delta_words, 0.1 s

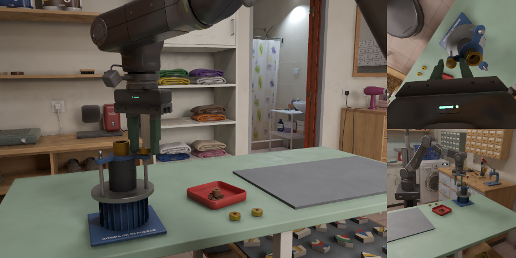R -103 142 662, 0 100 2, -91 -1 41, 39. Camera 318, 0 16 99, 100 1 0

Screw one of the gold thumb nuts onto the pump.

R right 0 ccw 14
